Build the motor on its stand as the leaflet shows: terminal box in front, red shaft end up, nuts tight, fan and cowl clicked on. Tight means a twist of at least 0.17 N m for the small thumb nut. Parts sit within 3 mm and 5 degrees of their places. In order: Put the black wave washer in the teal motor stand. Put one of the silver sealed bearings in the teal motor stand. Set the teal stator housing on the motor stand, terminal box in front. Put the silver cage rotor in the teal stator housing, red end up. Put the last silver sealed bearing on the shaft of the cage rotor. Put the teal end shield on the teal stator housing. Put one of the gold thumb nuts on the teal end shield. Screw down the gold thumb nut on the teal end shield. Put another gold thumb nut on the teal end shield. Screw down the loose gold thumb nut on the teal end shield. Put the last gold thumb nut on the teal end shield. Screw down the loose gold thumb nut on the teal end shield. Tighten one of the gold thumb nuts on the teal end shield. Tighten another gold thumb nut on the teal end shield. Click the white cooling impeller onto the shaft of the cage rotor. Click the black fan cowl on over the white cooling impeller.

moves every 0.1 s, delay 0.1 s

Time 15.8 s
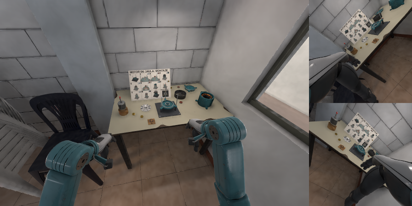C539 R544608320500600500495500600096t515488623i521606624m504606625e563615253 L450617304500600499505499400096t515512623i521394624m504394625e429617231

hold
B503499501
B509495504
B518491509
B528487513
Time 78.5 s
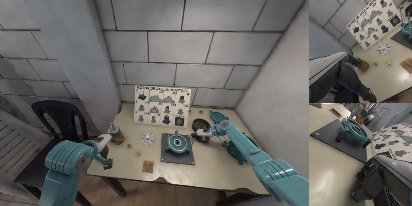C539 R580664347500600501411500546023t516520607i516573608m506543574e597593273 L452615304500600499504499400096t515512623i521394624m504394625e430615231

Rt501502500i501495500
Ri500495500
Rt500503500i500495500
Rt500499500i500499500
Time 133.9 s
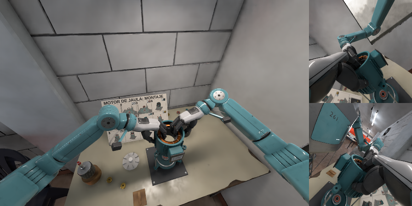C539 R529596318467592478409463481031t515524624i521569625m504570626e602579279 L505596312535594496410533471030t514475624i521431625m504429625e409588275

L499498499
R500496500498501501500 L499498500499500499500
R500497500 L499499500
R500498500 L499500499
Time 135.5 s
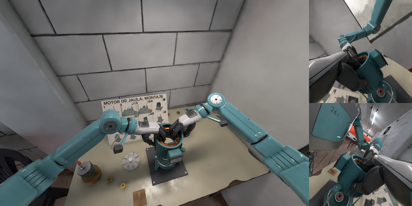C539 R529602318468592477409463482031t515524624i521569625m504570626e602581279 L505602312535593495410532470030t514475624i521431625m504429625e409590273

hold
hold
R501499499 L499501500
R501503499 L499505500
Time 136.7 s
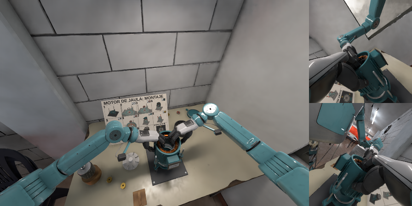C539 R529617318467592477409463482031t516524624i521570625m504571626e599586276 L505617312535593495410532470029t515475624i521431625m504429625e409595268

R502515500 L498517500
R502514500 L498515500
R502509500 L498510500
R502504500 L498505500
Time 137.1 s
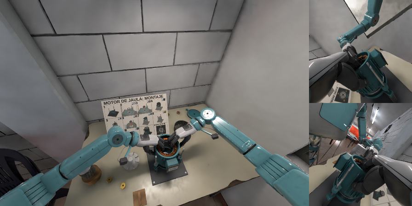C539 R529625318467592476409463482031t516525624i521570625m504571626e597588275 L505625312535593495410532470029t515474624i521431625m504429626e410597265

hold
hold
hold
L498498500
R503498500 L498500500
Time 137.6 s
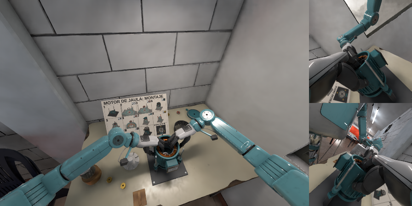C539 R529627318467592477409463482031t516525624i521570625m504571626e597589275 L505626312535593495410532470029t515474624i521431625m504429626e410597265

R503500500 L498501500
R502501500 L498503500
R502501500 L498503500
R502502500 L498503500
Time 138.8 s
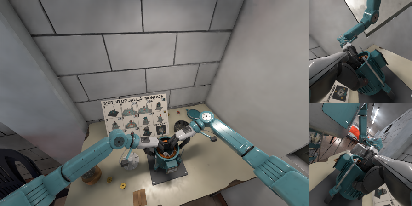C539 R529629319467591477409463482024t517528623i519566625m505568625e596590274 L505629312535594495410532470023t516470624i524433626m505432626e411598264

Ri501476491m500485495 Lt503465485i496526490m500516494
Lm500515494
L499497501500500500500
L499497501
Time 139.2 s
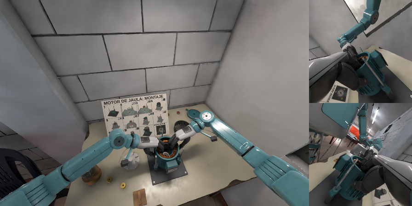C539 R529629319467592477409463482024t518528624i518567625m505568626e596590275 L505629312534594495410531470023t516470624i521432626m504431626e411598265

hold
hold
L499497500500500500500
hold
hold
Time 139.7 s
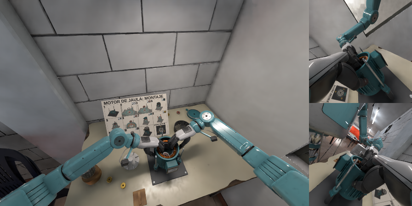C539 R529629319467591477409462482026t518528624i518568626m505570627e596590275 L505629312533594494409530470025t516471624i521431626m504430627e411597266

hold
hold
L499501501t501478493i500517495m500510496
R501501500 Lt500498500i500502500m500501500
R501501500499500501500 Lt500500499i500499500m500499500
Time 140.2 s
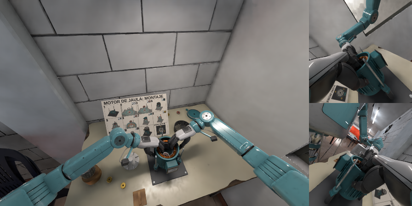C539 R529629319467592477409463482028t519527624i517570626m505570627e596590275 L505629312533594494409530470028t516473624i521430626m504429627e411597266

Lt500501500m500499500
L500501500i500499499m500499499
Lt499501500i500499499m500498499
Lt499507500i500494499m500494499
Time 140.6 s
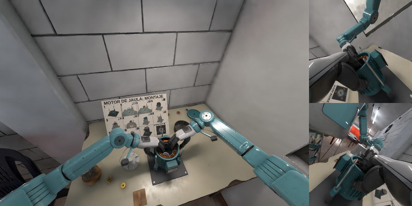C539 R530629319467592476409463482028t519527624i517570626m505571627e596589275 L505629312533594494409530470033t516476625i521427626m504427627e411597266

Rt499535485i503472489m500482492 Lt499510499i500492499m500493498
Lt499508500i500496500m500497499
Lt500503500m500501499
R501504499499500501500t498520494i500484495m499489496 Li500502500m500502500
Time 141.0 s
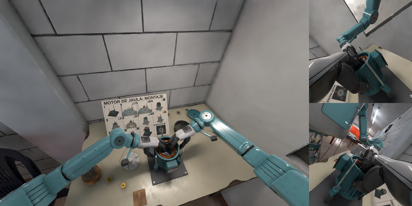C539 R529629319467592477409463482028t520527624i521570626m506571627e596589275 L505629312534594494410531470048t515484624i521421625m504421625e411597265

Rt499502500i499498500m499499500 Lt500499500
R501504499499500501500t499499500i499500500m500501500
Rt500498500i499501500m500501500
Rt500498500i499501500m500501500
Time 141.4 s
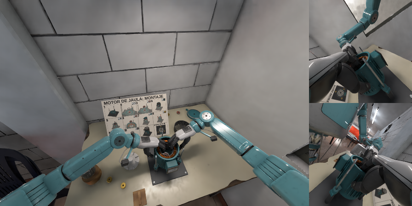C539 R530629319467591476409462483033t519525624i520573626m505573627e596590275 L505629312534594494410531470046t515484624i521423625m504423625e411597265

Rt500498500i499501500m500501500
Rt498492500i500506499m500506499
Rt497492500i501507499m499506498
Rt497494500i502503499m499503498
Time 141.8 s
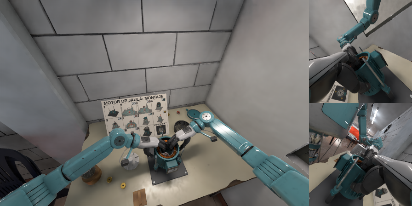C539 R530630319467591476409462483041t519520624i519576626m505577627e596590275 L505629312534594494410530470046t515484624i521423625m504423625e411597265

Ri502499500m499499499
Rt498500500
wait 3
R500497500
R500491500
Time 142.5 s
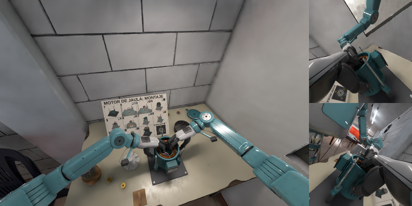C539 R530630319467591476409462483045t515517624i521577626m504577625e596590275 L505629312534594494410530470046t515484624i521423625m504423625e411597265

R500480500
R500467499
R501458499
R504456500
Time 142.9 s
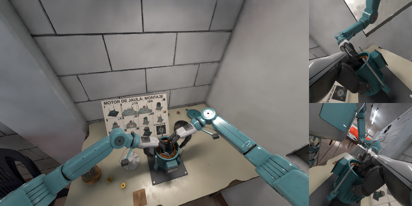C539 R530622318467591476409462483045t515517624i521577626m504577625e598588275 L505629312534594494410531470046t515484624i521423625m504423625e411597265

R510462500500502498500
R515473498502506495500
R521486497503510493500
R527495496503513491500
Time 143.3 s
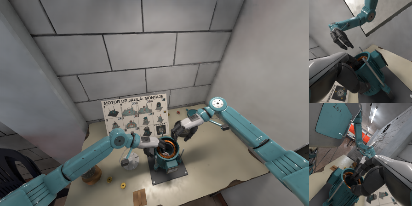C539 R533606318469593478407466486045t515517624i521577626m504577625e604583275 L505629312534594494410531470046t515484624i521423625m504423625e411597265

R531500496504515489500
R533502496505515489500
R534503496504515489500e530479475
R534504496504515489500
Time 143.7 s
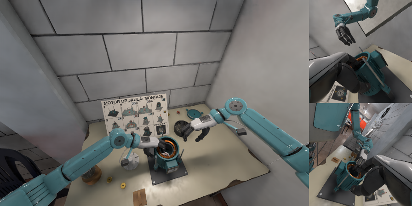C539 R546606317480597490402481504045t515517624i521577626m504577625e616577266 L505629312534594494410531470046t515484624i521423625m504423625e411597265

R533504497504514489500
R530503497504513489500
R525502497504511491500
R517502498503507494500
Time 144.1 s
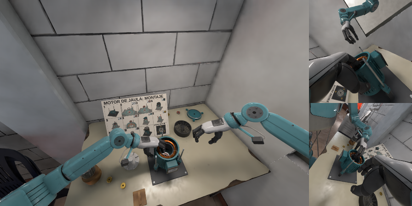C539 R561607316495600498403496524045t515517624i521577626m504577625e626568255 L505629312534594494410531470046t515484624i521423625m504423625e411597265

R510501499501504497500
hold
hold
Lt500498500i500502500m500502500
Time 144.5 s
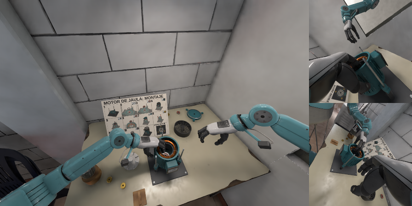C539 R566608315501600500405501532045t515517624i521577626m504577625e629563252 L505629312534594494410531470046t515484624i521423625m504423625e411597265

L499502500500500499500t500495500i500505500m500505500
L498504501501500497500m500505500
L498504501t500496500i500505500m500505500
Lt500496500i501505500m500500499
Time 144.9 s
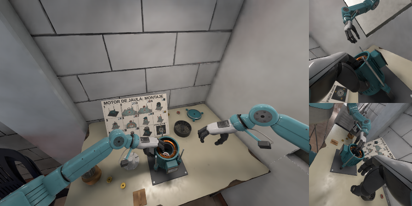C539 R566608315501600500405501531045t515517624i521577626m504577625e629563252 L505630312536593495410533471038t515480624i521427625m504426626e411598264

Lt500496500i501500500m500500499
Lt500496500
Lt500496500
Lt499505500i500499500m500500501
Lt499510500i499497500m500498500
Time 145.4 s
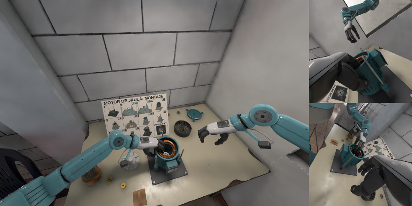C539 R566608315501600500405501531045t515517624i521577626m504577625e629563252 L504630312536593495410533471035t516475624i522426626m504425625e411598264

Li499496500m500498500
Lt500504500i500497500m500498500
Li500499500m500499500
hold
Li500501500
Lm500501500
L501499500
L501494500
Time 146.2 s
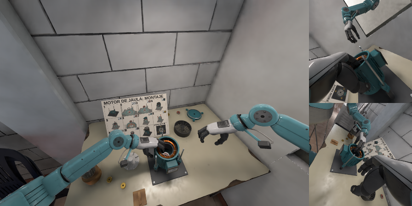C539 R566608315501600500405501531045t515517624i521577626m504577625e629563252 L504630312536593495410533471046t515484624i521423626m504423625e410598264

L500486500
L500473500
L501461499
L497454498
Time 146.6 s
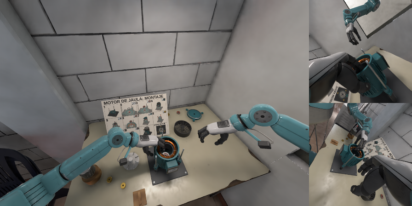C539 R566608315501600500405501531045t515517624i521577626m504577625e629563252 L504624312536593495410533470045t515484624i521423626m504424625e410597266

L489454497
L474466495500501503500
L461481491501502506500
L452493489501502507500
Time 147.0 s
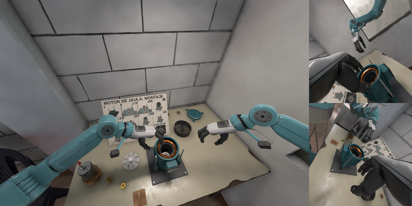C539 R566608315501600500405500531045t515517624i521577626m504577625e629563252 L499606311534594495410532471045t515484624i521423626m504423625e404590269

L448499489501502507500
L447502489501502507500
L447502489501502508500
L447502489500501508500
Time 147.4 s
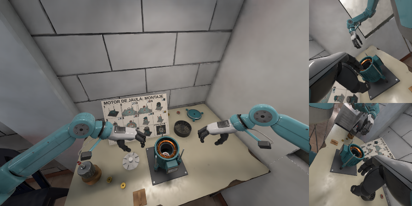C539 R566608315501600500405500531045t515517624i521577626m504577625e629563252 L478604307525597497406523474045t515484624i521423626m504424625e389582261

L447502489500501507500
L446502489501502507500
L447502489501502507500
L447502489501502508500
